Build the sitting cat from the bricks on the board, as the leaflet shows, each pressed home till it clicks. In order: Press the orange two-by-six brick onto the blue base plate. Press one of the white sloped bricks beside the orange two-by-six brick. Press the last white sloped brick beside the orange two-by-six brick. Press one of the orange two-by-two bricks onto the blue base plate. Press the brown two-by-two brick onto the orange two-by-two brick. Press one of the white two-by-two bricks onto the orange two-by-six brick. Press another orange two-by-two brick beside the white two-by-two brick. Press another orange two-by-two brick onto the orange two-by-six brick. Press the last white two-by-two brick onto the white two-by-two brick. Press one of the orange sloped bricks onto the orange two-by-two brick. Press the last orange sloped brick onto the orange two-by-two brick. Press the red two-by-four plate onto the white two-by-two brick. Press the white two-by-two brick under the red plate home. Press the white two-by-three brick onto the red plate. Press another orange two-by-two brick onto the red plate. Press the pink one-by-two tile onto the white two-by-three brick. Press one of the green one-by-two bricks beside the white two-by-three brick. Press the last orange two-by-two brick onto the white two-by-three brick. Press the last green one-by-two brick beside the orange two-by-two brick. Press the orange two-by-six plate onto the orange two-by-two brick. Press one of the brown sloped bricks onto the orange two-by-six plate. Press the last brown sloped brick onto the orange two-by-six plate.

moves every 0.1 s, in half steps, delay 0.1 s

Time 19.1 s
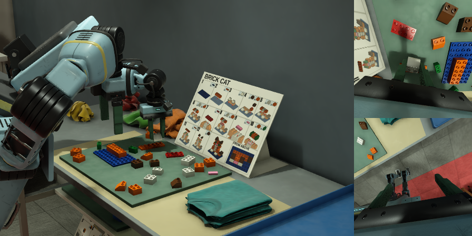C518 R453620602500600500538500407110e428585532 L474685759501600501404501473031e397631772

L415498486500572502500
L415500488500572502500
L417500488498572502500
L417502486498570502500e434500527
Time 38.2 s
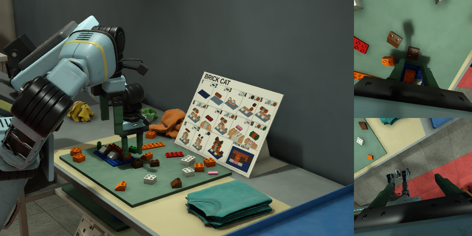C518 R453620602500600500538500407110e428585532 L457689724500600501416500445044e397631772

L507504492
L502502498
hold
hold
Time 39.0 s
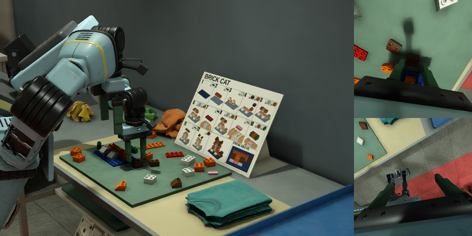C518 R453620602500600500538500407110e428585532 L459693723500600501416500445044e398634771

L500526500
L500512500
L500504500
hold
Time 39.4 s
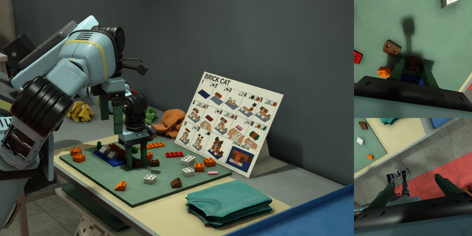C518 R453620602500600500538500407110e428585532 L459697723500600501416500445044e399635771

L500500500500500500460
L500500500500500500460
L500500500500500500464
hold
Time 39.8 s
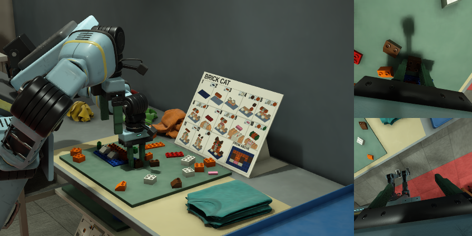C518 R453620602500600500538500407110e428585532 L459697723500600501416500445031e399636771

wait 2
L498476502
L493454508
L478446528
L460454549
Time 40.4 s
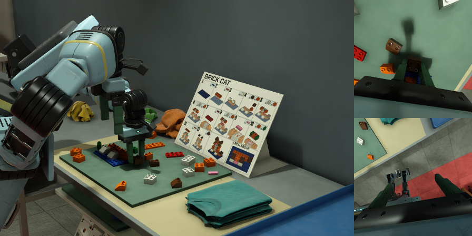C518 R453620602500600500538500407110e428585532 L458691725500600501416500445031e395632773

L458476551
L467496542500498500500
L482508521
L496512506
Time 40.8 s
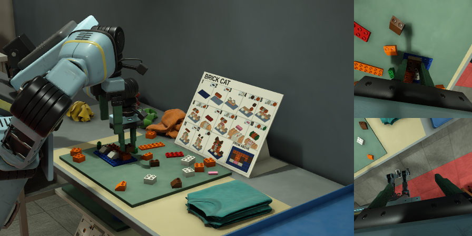C518 R453620602500600500538500407110e428585532 L450686735500600501417500445031e386632779

L500510500
hold
hold
L500502500
L500506500
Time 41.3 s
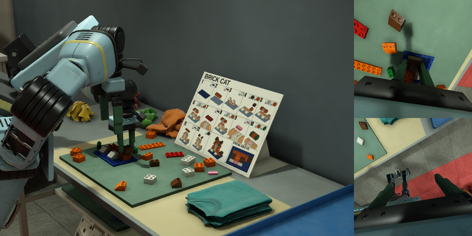C518 R453620602500600500538500407110e428585532 L450688735500600501417500445031e386632779

L500510502
L500510502
L500512500e500498500
L498512500
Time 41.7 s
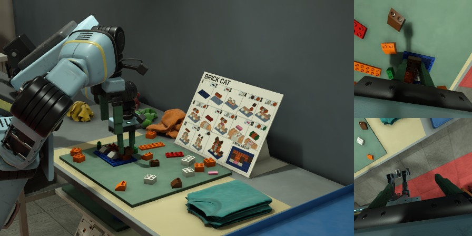C518 R453620602500600500538500407110e428585532 L450690735500600501417500445031e386633779

L498510500
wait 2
L498502500
L498498502500500502514
L500498502498500502510
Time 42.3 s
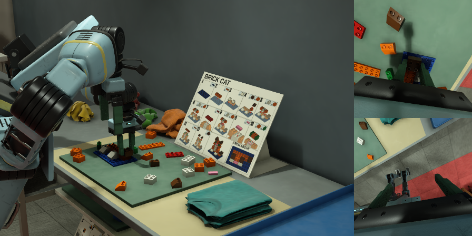C518 R453620602500600500538500407110e428585532 L450691735500600501417500445031e386632779

hold
L500500498500500500500
hold
hold
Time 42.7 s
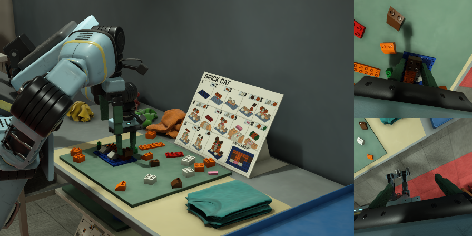C518 R453620602500600500538500407110e428585532 L450690735500600500417500445041e386633779

hold
L500474500
L505452492500496500500
L519456459500488500500
L536474424500480500503
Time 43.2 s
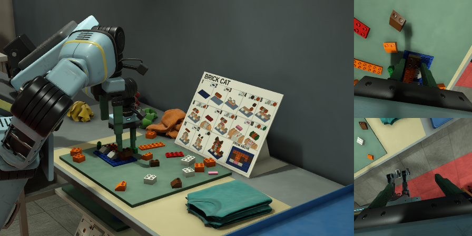C518 R453620602500600500538500407110e428585532 L450685734500600500417500444041e387630778

L545488409500474500500e574486447
L545496405500468500500e575484439
L545500407500466500500
L547502409500466500500
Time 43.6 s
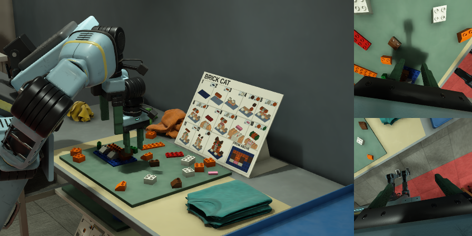C518 R453620602500600499538500407110e428585532 L459682716499600500430500429044e401627768

L547506409500466500500
L545508411500468498500
L536516426500476498500
L524526450500484498500
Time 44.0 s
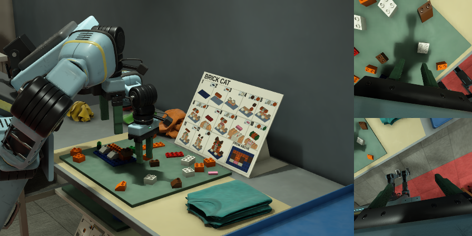C518 R453620602500600499538499407110e428585532 L469683696499600500450500413044e415627752

L514530473500490500500
L507528488
L502516496500498498500
hold
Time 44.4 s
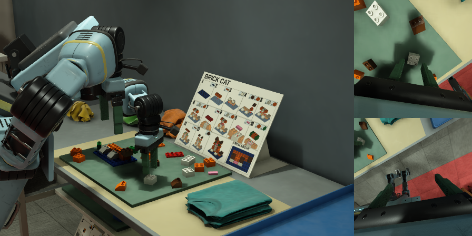C518 R453620602500600499538499407110e428585532 L472688689499600501458500409044e420630745

hold
L502514500
L502528500
L500530500
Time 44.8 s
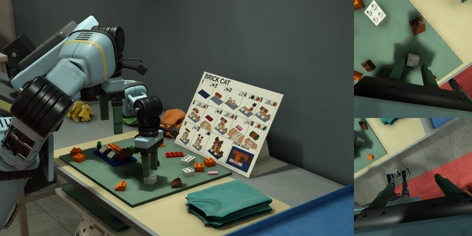C518 R453620602500600500538500407110e428585532 L473690689500600501458501409044e420631745

L500522500
L498516500
L498510500
hold
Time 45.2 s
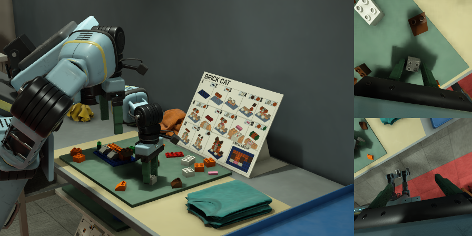C518 R453620602500600500538500407110e428585532 L472696689500600501458500409044e420634745

hold
L500500500500500500460
L500500500500500500460
L500500500500500500460
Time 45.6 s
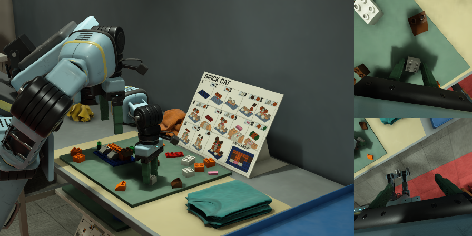C518 R453620602500600500538500407110e428585532 L472696689500600501458500409042e420634745

L500500500500500500469
hold
hold
L495474508500502500500
L489450519500508500500
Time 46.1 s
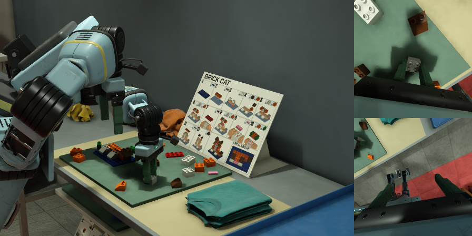C518 R453620602500600500538500407110e428585532 L472694689500600501458501409031e420633746

L470440548498514500500
L454446577500520502500
L445464596500526502500e434476583
L444480604500528502500
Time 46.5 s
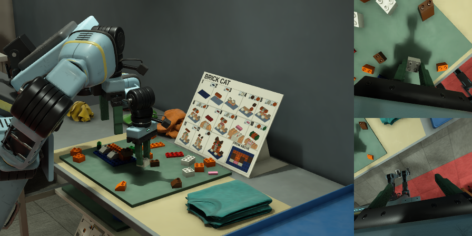C518 R453620602500600500538500407110e428585532 L465683701500600500447500415031e413629755

L440490602500528502500
L438494600500530500500
L438498600500530500500
L437502598500528502500
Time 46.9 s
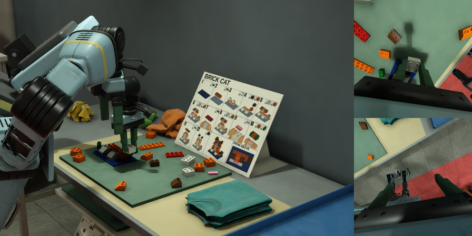C518 R453620602500600500538500407110e428585532 L452681723501600500429500429031e396628772

L436504600502524502500e406504549
L439506596502520500500e405500541
L454514573500514500500
L473524544500508502500
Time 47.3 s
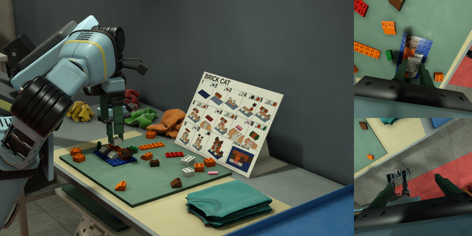C518 R453620602500600500538500407110e428585532 L439682744500600500418501442031e375629784

L486526521500504502500
L495518508
L500508502
L500502500
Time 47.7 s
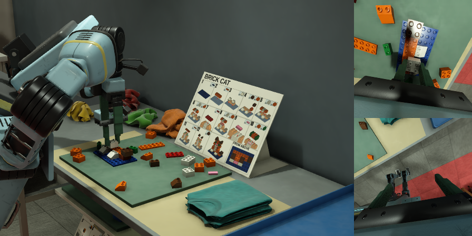C518 R453620602500600500538500407110e428585532 L436687748499600500417499444031e368631786

hold
hold
L500504500
L500508500
L498510500
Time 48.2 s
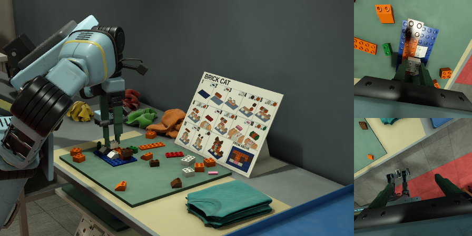C518 R453620602500600500538500407110e428584532 L436688748500600500417500444031e368632786

L498510500
L500510500
L500514500
hold
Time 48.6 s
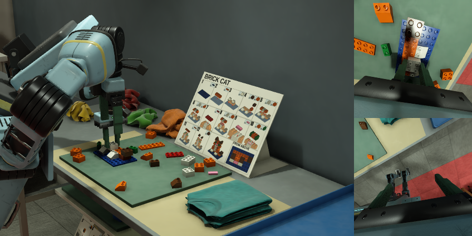C518 R453620602500600500538500407110e428584532 L436689748500600500417500444031e368632786

hold
L502504500
L502502500500500500514
L502502500500500500510
hold
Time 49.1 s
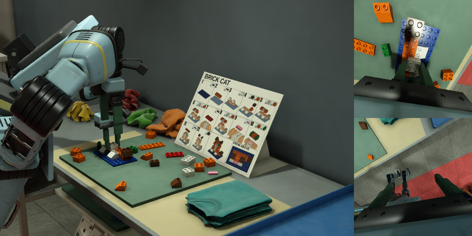C518 R453620602500600500538500407110e428585532 L436690748500600500417500444041e368633786

hold
hold
L500498500
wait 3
L498478500500498500500
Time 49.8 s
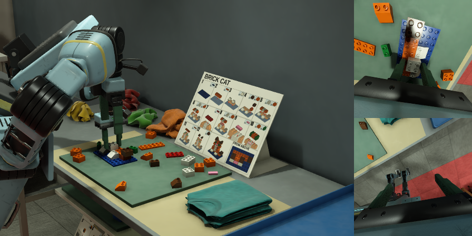C518 R453620602500600500538500407110e428584532 L436690748500600500417500444041e368633786

L490456499500494500503
L458462501500478500500
L425482507500460500500
L413494510500450500500
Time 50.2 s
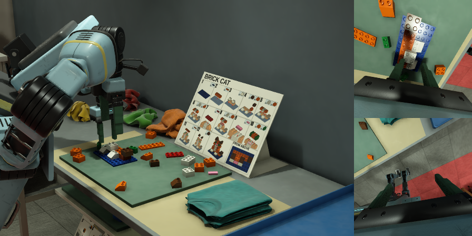C518 R454620602500600500538500407110e428584532 L430683749500600500424500435044e365631787

L413498510500444502500
L415504508500442502500
L419510508500446502500
L433520507500458500500
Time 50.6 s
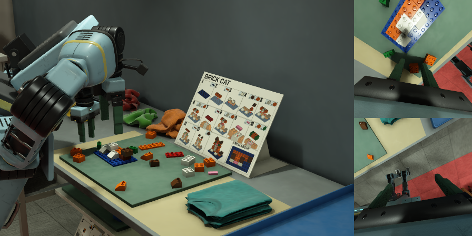C518 R453620602500600500538500407110e428585532 L409683751500600500462500408044e342633789

L451528506500468500500
L472528504500480502500
L488524503500490502500
L496514500500496500500
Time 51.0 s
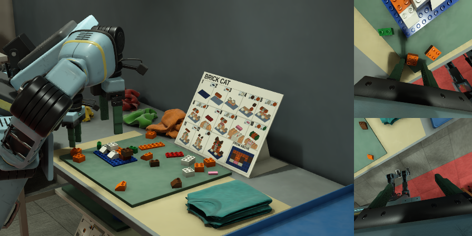C518 R453620602500600500538500407110e428585532 L402689752499600500478500402044e334635788

hold
hold
hold
L502508502
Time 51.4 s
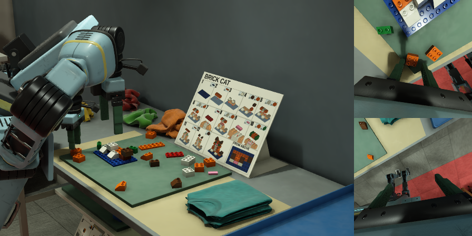C518 R453620602500600500538500407110e428584532 L401690752500600500478500402044e333635788

L504520504
L504528504
L502528502
L498520500
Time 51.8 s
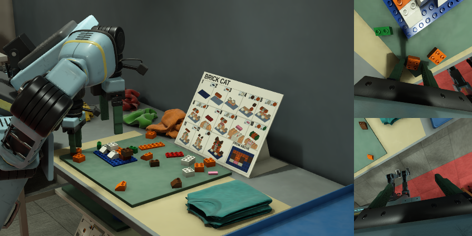C518 R453620602500600500538500407110e428584532 L402695752499600500478500402044e334636788

L498510500
L500504500
hold
hold
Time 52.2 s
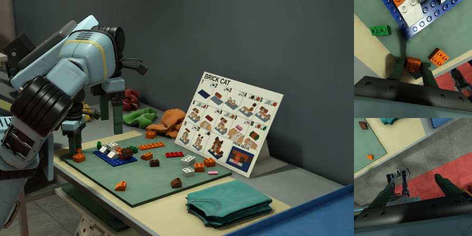C518 R453620602500600500538500407110e428584532 L402696752500600500478500402044e334636788

L500500500500500500460
L500500500500500500460
L500500500500500500460
L500500500500500500490
L500500500500500500490
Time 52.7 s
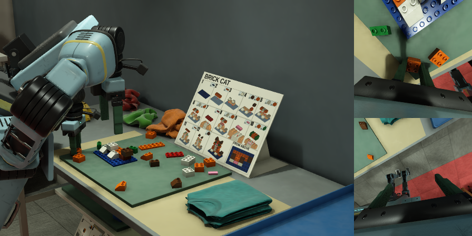C518 R453620602500600500538500407110e428584532 L402696752500600500478500402031e334636788

L500500500500500500490
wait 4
L502478500500508500500
L506456502500520500500
L522444504500534500500
Re500502500 L544444505500546500500e546478505
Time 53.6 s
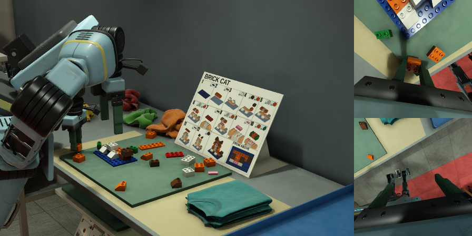C518 R453620602500600500538500407110e428584532 L403690753500600500468500405031e334636788

L564460507500554502500e566476507
L576478508500556500500
L580494508500554500500
L577502510500550500500
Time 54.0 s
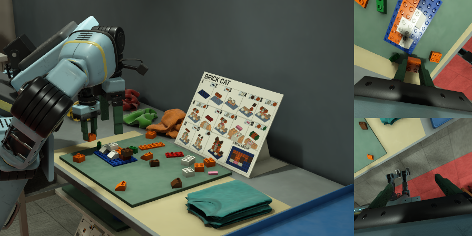C518 R453620602500600500538500407110e428585532 L419683754499600500430500429031e350631789

L566504509500538498500
L550506506500524498500
L526512504
L510520501
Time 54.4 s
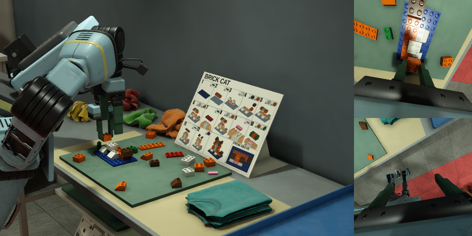C518 R453620602500600500538500407110e428585532 L430684756499600500417500444031e359631788

L502518500
L500512500500502500500
hold
L498502500500500500500
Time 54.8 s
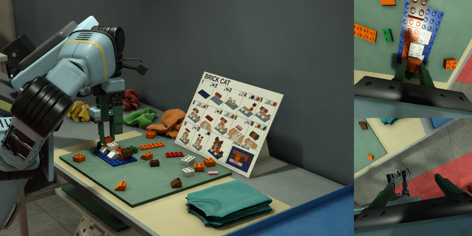C518 R453620602500600500538500407110e428585532 L431687756500600500417500445031e360633788

hold
hold
L506504496
L508508495
L506510494
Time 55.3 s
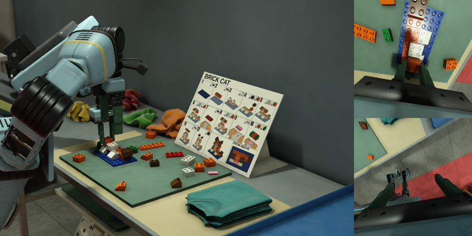C518 R453620602500600500538500407110e428585532 L431688755500600500417500445031e361633788

L502510498
L500514500
L498516502
L498516502
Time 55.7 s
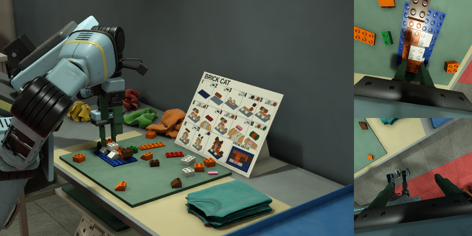C518 R453620602500600500538500407110e428585532 L432689755500600500417500444031e362634788

hold
hold
L498506502
L498502502500500502514
L498500502500500502510
